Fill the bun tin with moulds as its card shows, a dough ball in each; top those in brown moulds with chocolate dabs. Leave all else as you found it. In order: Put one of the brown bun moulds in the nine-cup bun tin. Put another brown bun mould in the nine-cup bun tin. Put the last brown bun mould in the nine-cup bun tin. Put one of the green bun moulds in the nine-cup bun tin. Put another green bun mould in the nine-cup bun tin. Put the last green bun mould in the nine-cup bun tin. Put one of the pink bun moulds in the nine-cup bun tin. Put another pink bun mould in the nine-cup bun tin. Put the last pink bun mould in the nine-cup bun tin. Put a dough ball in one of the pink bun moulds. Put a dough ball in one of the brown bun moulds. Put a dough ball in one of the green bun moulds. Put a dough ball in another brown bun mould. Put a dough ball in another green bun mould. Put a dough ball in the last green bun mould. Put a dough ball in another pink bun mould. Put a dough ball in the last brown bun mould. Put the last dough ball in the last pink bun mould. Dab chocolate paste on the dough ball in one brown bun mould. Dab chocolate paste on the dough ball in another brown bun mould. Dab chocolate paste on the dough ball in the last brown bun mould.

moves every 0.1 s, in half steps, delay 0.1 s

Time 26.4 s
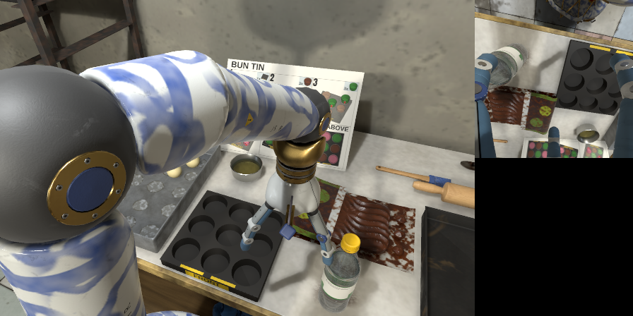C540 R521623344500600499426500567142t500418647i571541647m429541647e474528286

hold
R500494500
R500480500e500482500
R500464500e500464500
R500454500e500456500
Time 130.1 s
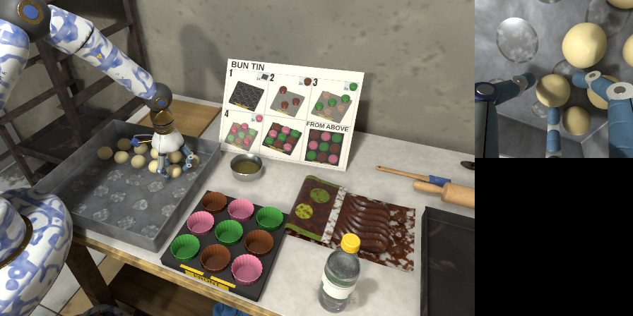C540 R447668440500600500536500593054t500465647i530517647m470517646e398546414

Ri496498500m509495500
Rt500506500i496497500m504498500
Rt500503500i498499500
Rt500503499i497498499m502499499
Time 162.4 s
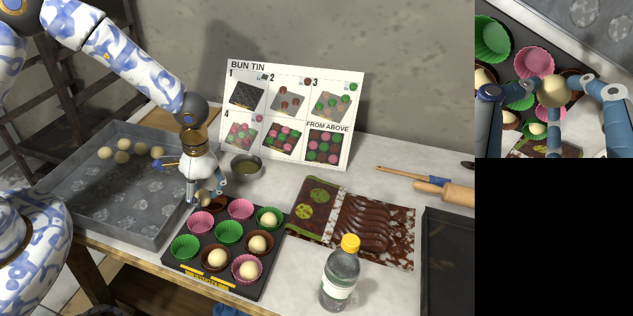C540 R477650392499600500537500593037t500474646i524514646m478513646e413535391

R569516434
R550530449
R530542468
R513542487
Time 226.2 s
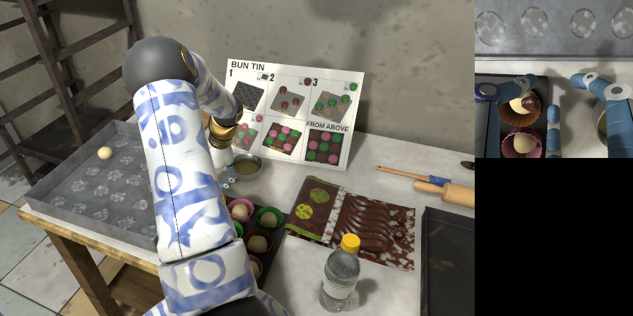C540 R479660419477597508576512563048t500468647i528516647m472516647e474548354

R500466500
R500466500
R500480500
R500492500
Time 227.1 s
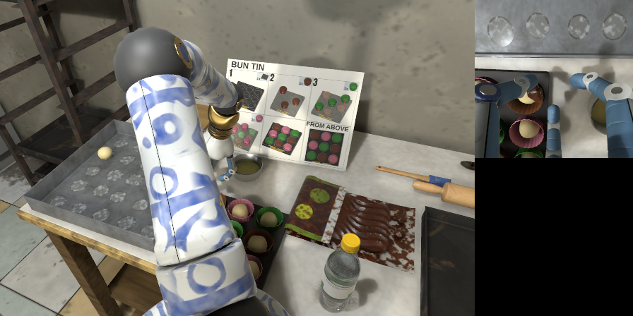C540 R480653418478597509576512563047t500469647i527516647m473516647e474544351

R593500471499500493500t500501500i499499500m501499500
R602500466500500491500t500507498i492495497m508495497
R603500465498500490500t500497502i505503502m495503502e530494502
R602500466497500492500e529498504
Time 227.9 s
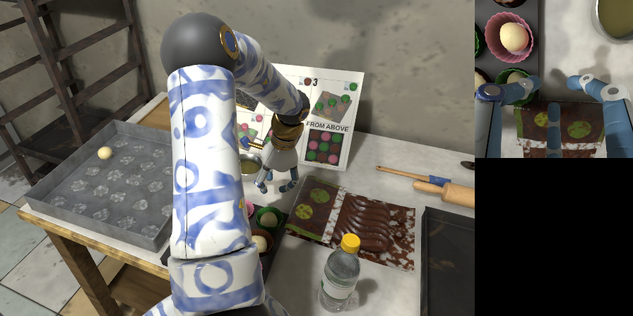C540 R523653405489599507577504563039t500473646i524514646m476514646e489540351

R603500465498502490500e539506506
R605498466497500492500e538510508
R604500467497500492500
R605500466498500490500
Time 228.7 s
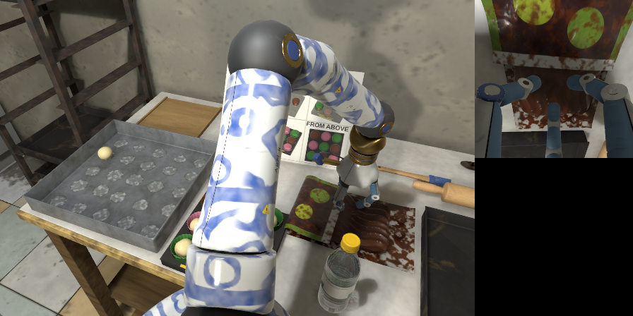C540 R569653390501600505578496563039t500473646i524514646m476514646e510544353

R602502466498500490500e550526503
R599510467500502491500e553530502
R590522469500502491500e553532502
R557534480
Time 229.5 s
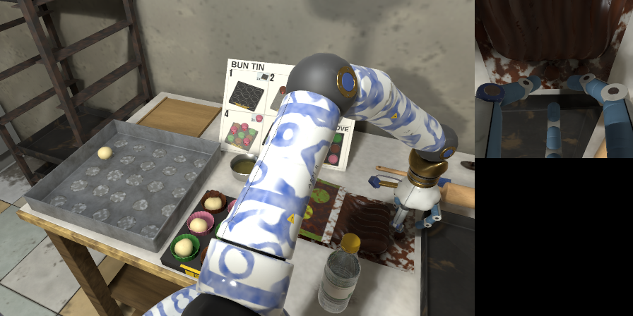C540 R600661380509600504578490562039t500473646i524514646m476514646e529556354

hold
R497516501t500501500i499499500m501499500
R496532503t500503499i497498499m504498499
R499538502t500501500i499499500m501499500
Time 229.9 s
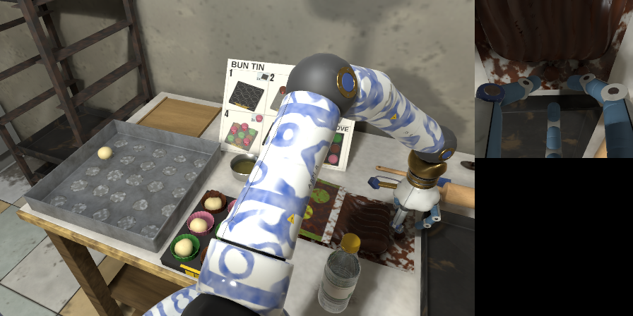C540 R600663380510599504578490562039t500473646i524514646m476514646e529556355

R500534500t500503499i496498499m504498499
R498526499t500507498i492495497m508495497
R500518500t500499501i501500501m499501501
R499510502
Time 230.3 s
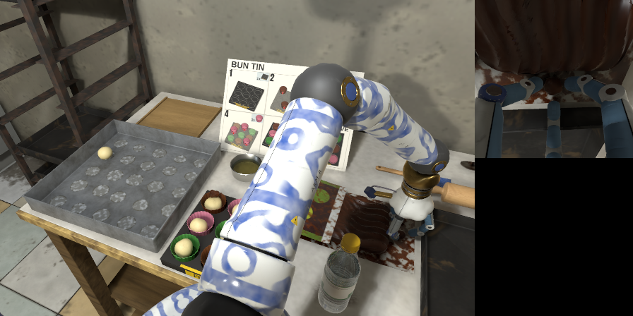C540 R599670380509599504578490562029t500477645i519511645m481511645e531560356

R499506502m495503502
hold
hold
Rm497501500
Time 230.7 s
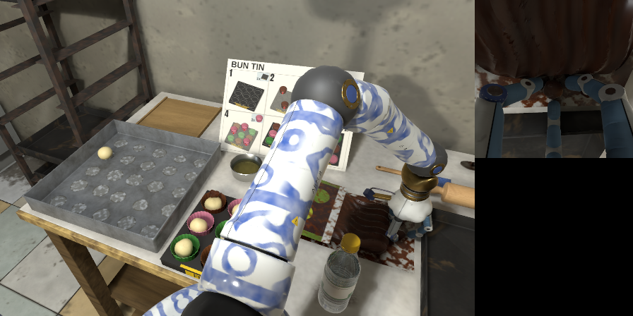C540 R599671380510599504578490562033t500476646i522512647m479512646e531561356

Rt500497500
Rm497502501
Rt500497501
R501502498m497502501
Rm497502501
Rt500497501
Rm497502501
Rt500503501i495498500m504498500
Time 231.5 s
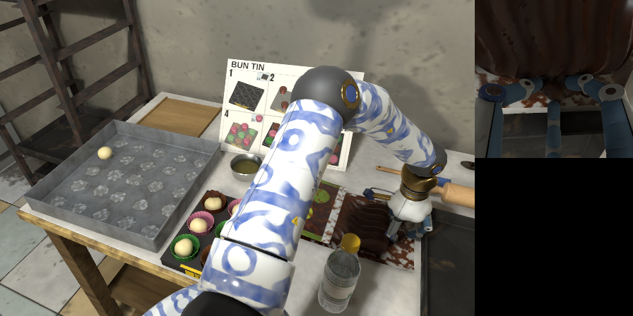C540 R599671380510599504578490562035t500475646i522512647m478512647e531561356

Rt500504501
Ri495498500m505497500
Rt500506500i495497500m505497500
Rt500503499i497498499m503498499
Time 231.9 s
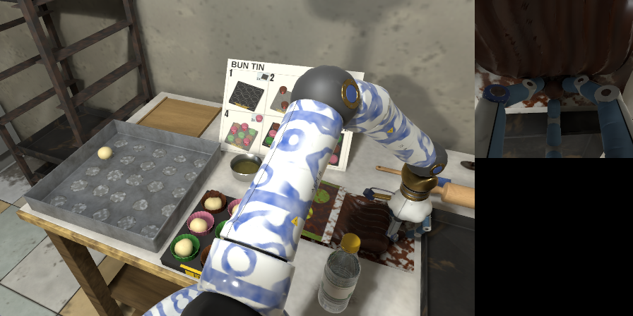C540 R599671380509599504578490562027t500477647i518510647m482510647e531561356

Rt500504499i497498499m503499499
R502504501t500504499i497498499m503499499
hold
hold
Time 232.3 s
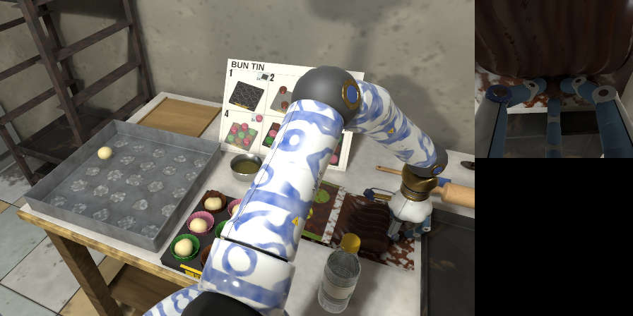C540 R599671380509599504578490562021t500481647i516509647m485509646e531561356

Rm502499499
hold
hold
R502498501
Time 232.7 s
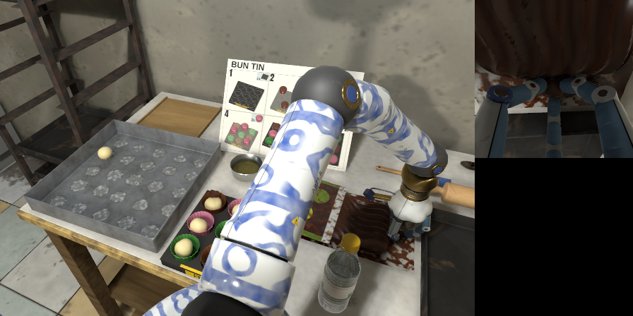C540 R599671380509599504578490562020t500481647i516509647m485509646e531561356

R500488500
R500470500t500502499
R500448500500498500500
R486434497500496500500
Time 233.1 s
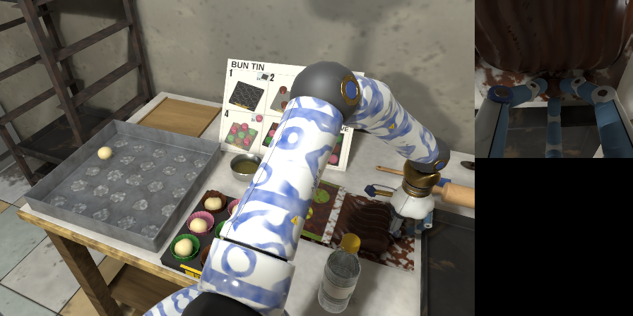C540 R599667380510599504578490562019t500482647i515508647m485509646e530559356

R461426494499494502500e455446486
R434440489496492503500
R412468484496490503500
R397490482498490504500
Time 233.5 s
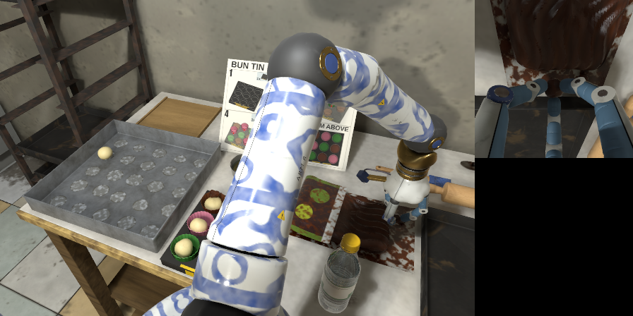C540 R589654378509600504574491566019t500482646i515508647m485509646e522548352

R394498480498490504500
R391500481496490503500
R391500481496492504500
R393500482497492505500e441470475
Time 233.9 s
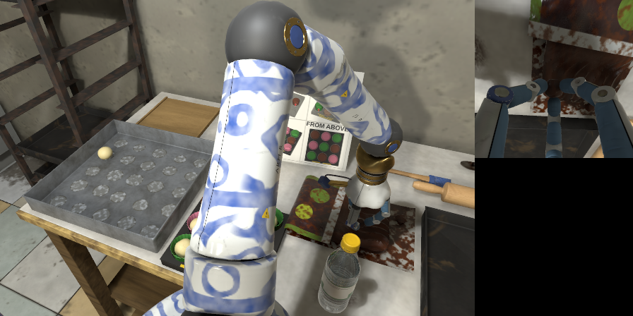C540 R566653374507600504569492572019t500482646i515508647m485509646e509536346

R393502482498490504500
R393500482498490504500
R394500480496492504500
R395500481496492504500
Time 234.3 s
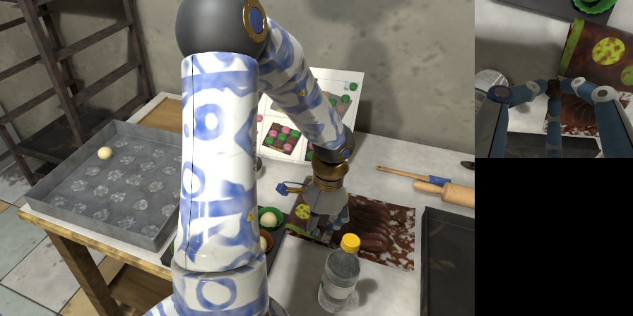C540 R542653370505600503564494576019t500482646i515508647m485509646e496529339

R395500483498492504500
R393500482498490504500
R393500482498490504500
R395500483498492504500
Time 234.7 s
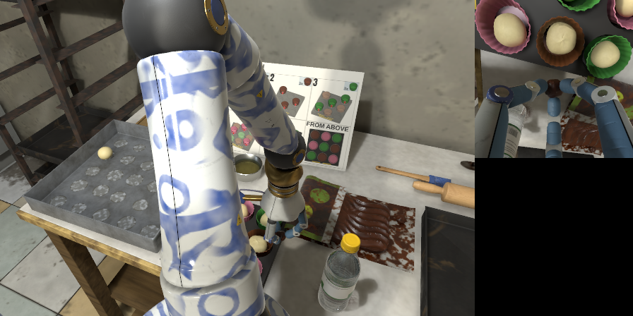C540 R519653366503600502559497581019t500482646i515508647m485509646e486524331

R395500481498492504500e454490468
R395502481496490503500e455494470
R397506482496490503500e460498473
R417512487498494504500e469504486
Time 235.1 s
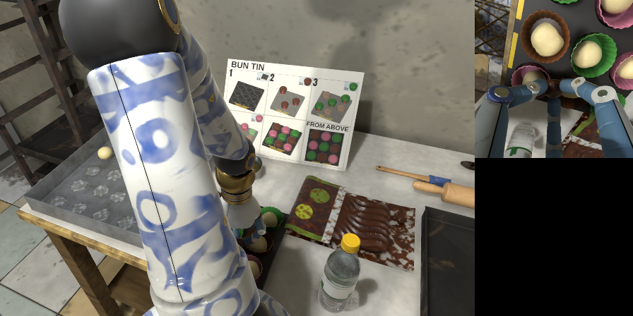C540 R496653362502600501553499584019t500482646i515508647m485509646e476522323

R446522491
R473524495
hold
hold
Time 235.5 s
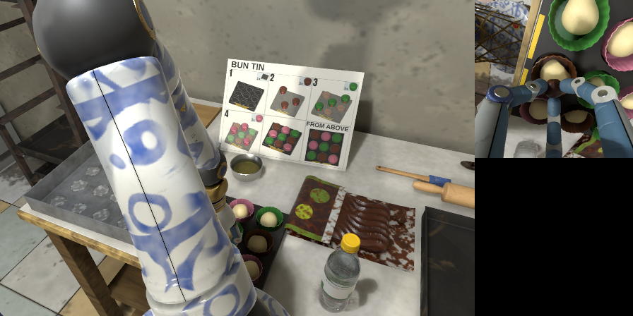C540 R485658360501600500552499585019t500482646i515508647m485509646e470524323

hold
R500500500499498502500
hold
hold
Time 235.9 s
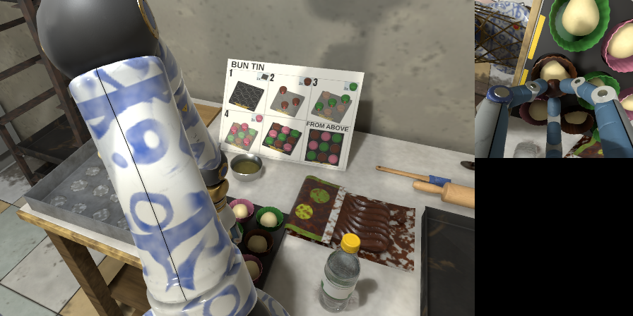C540 R485658360500600500551500586019t500482646i515508647m485509646e471524323

R499510502
R499520502
R499522502500502500500
R499518502
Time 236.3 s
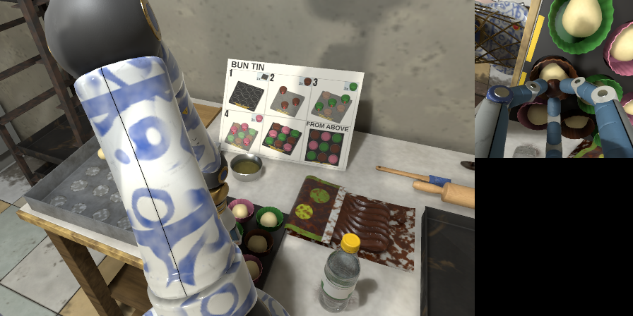C540 R485661360500600499552500586019t500482646i515508647m485509646e471525326

R498512499
R500508500
hold
hold
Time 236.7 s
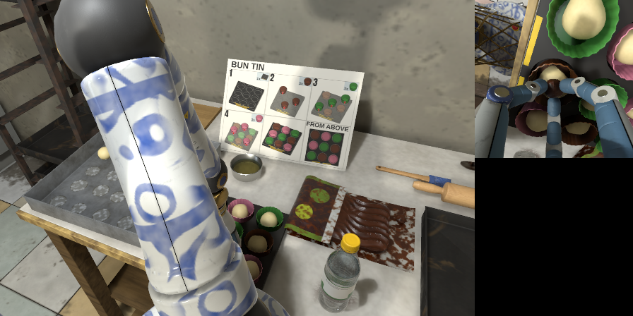C540 R485663360500600500552500585019t500482646i515508646m485509646e471527329

R500500500
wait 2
R498500499t500499500i500501499m499500500
R496500500t500494500i505503500m495503501
R496498500t500491500i508505500m492505500
R496498500m492504501
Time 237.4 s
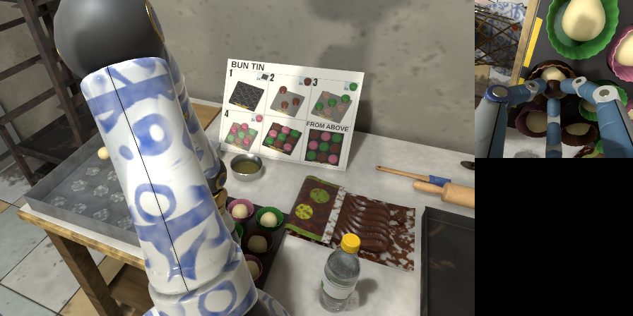C540 R484663360500600500552500585024t500479646i517510646m483510646e471527329

R494498499m495503500
R493496501
R495496502i502501501
R496496500
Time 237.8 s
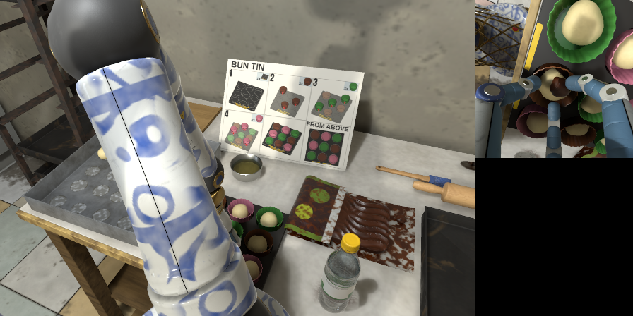C540 R483663360500600500552500585037t500473646i522513646m477513646e470526328

hold
hold
hold
R503498495t500495500i504503499m496502500
R506494492i505503499
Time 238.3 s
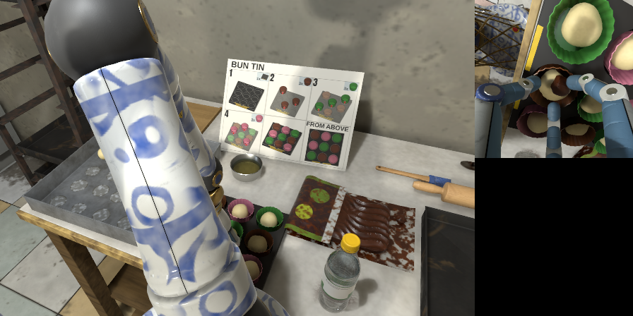C540 R483662360500600500552500585038t500473646i523513647m477514646e469526327

R509494491
R511498492i502501500m498501500
R514498498496500498500
R519498503493500496500
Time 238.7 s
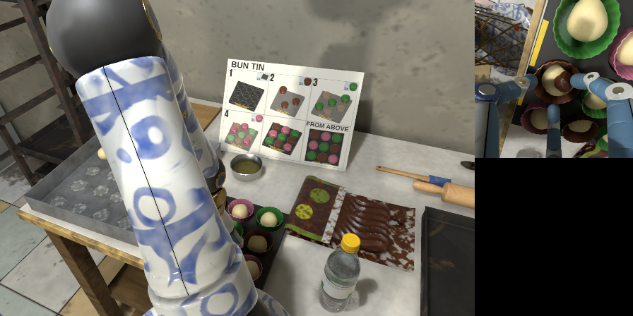C540 R484661359500600500552500585048t500468646i528516646m473516646e471525326

R523498503490500493500
R525496499490500493500
R522496496489500495500
R521498490489500495500
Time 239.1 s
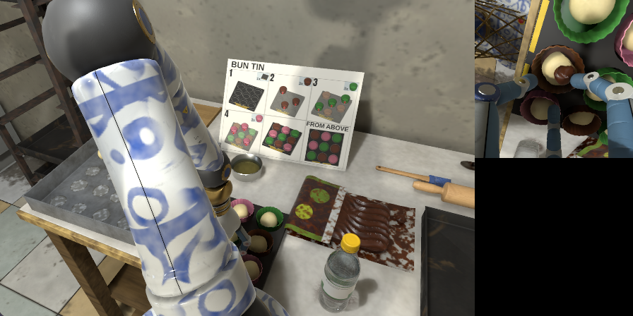C540 R489661359504600494552504585048t500468646i528516646m472516646e469527328

R517498488490500493500
R513498487490500493500
R514498489489500495500
R515498496489500495500
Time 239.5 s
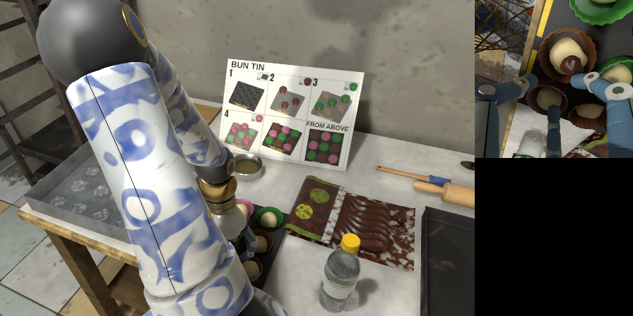C540 R493660356508599486552508585048t500468646i528516646m472516646e466529329

R517498502489500495500
R517500502490500493500
R513504502490500493500e477522515
R508508502489500495500e478526518
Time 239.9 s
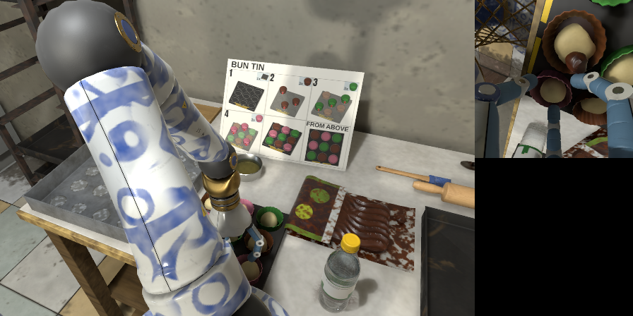C540 R497660356512597478553512584048t500468646i528516646m472516646e463531332

R505508503489500495500
R507508504491500495500
R507506504495500497500
R508502502
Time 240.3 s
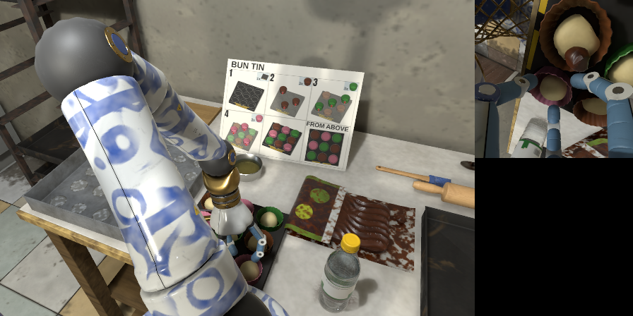C540 R499661356516594471553516583048t500468646i528516646m472516646e459537336

R506492501
R504484502
R502476501
R502470501
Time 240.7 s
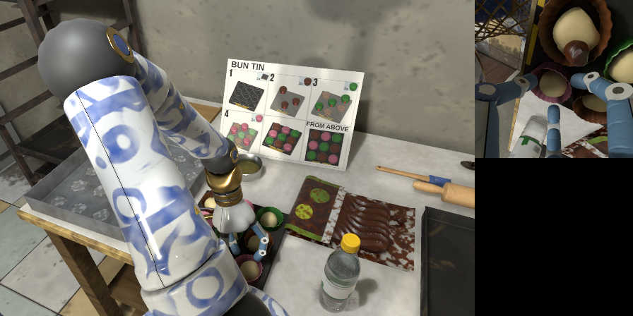C540 R500660356516594470554517583048t500468646i528516646m472516646e460536336

R501466498
R501466498
R500480500
R500494500
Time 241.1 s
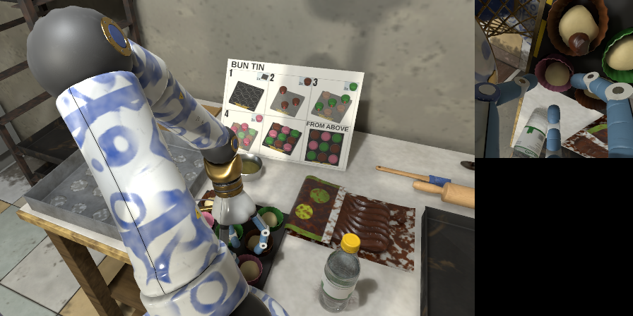C540 R500653356516594470553517583048t500468646i528516646m472516646e461532330

hold
hold
R523500507502500501500t500504500i497498500m504498500
R549500518504502500500
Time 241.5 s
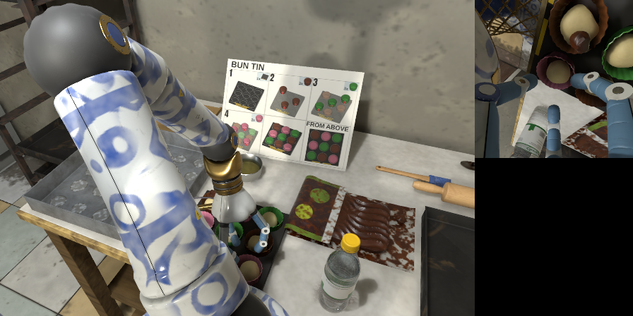C540 R500652356516594470554517583048t500468646i528516646m472516646e461532330

R574500526506504501500t500504500i496498500m504498500
R590500530506504501500t500503500i496498500m503498500
R598500532508504502500i497498499m504498499e547512544
R602500534509504500500t500509497i489494496m511493495
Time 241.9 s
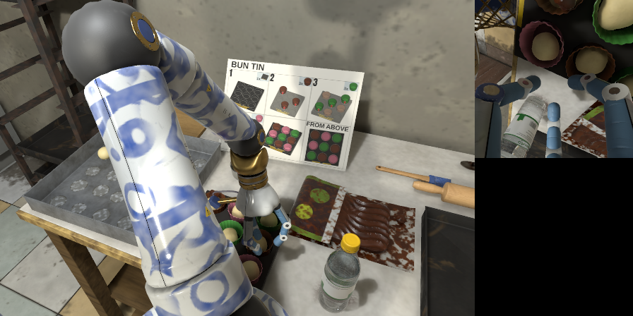C540 R515652361515595473555515582039t500473646i524514646m477514646e469533337

R601500535509504500500t500501500i499499500m502499500
R599500534509504500500t500505498i494496498m506496498
R600500533509504500500t500496502i504502503m494503503
R602500534509504500500m495503502
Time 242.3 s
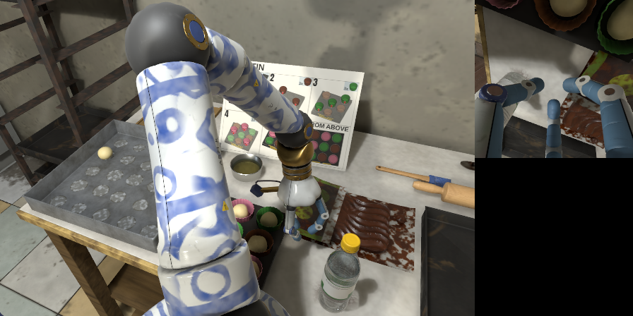C540 R537653369512597479558510581027t500477645i519511645m482510645e482536346

R602500534509504500500i504503502
R602500534509504500500
R601500535511504501500i501501500
R601500535511504501500e571536520
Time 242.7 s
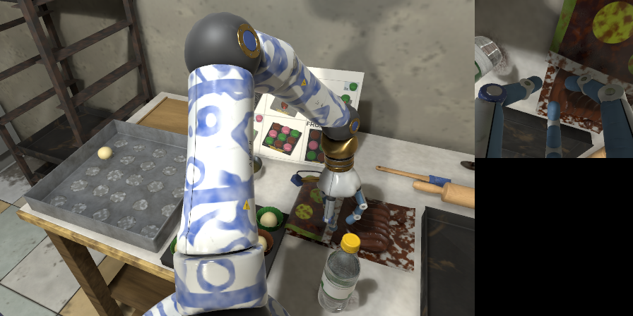C540 R559653377511598484561507579035t500475647i522513647m478513647e497542353

R599502534509504500500
R599500534510504498500
R602500534512504499500
R599504534511504501500
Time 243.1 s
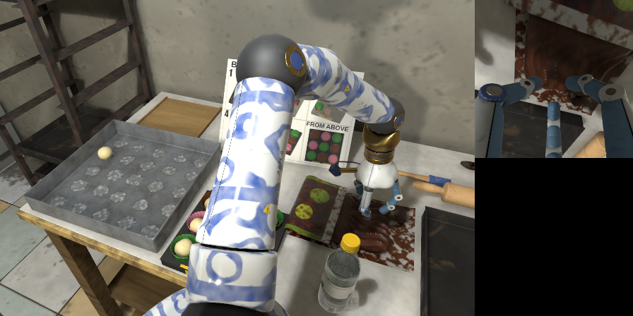C540 R581653385509599489563502577035t500475647i522513647m478513647e513550357

R593514534509504500500
R581526530509504500500
R553536520507502499500
R524540510
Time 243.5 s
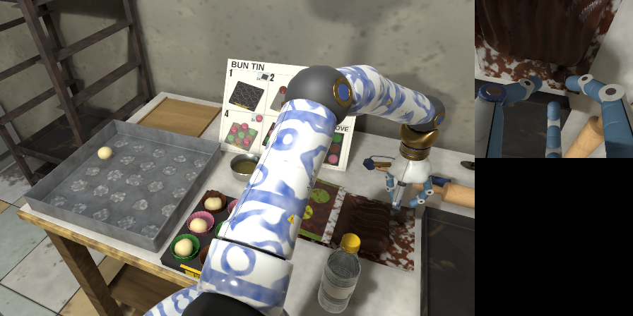C540 R601656392508600495566499575036t500474647i522513647m478513647e531563357

R506526505
hold
hold
hold
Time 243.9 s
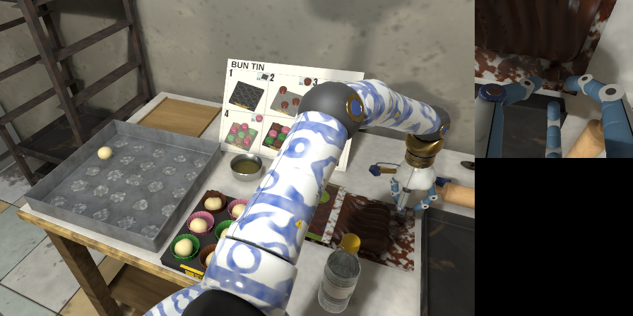C540 R605662393508600496566497575036t500474647i522513647m478513647e534568358

hold
R498514499
R498532499
R499538497
